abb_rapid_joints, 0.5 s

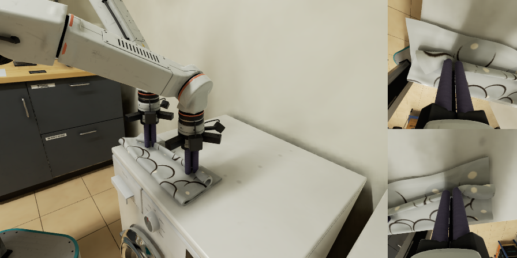R joints 109 -14 31 45 -6 -75 -24, 743 79 30, 5 4 -100, 98 -18 4, 9. L joints 138 6 11 104 -8 -43 111, 590 196 30, 0 1 -100, 98 -17 0, 9. Torso joints 693. Camera 777 -424 406, -6 90 -44, 99 10 6
T_ROB_R: MoveAbsJ [108.5,-14.0,31.5,45.3,-6.4,-74.6,-24.0], vmax, fine, tool0;
T_ROB_R: g_MoveTo 8.9;
T_ROB_L: MoveAbsJ [138.5,5.6,10.8,103.9,-8.5,-43.0,111.5], vmax, fine, tool0;
T_ROB_L: g_MoveTo 9.2;
Set_torso [692.8];

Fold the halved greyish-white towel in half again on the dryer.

T_ROB_R: MoveAbsJ [108.8,-13.2,30.9,46.2,-5.8,-75.9,-22.8], vmax, fine, tool0;
T_ROB_R: g_MoveTo 30.3;
T_ROB_L: MoveAbsJ [138.0,5.3,11.8,103.9,-8.7,-42.6,110.5], vmax, fine, tool0;
T_ROB_L: g_MoveTo 23.3;
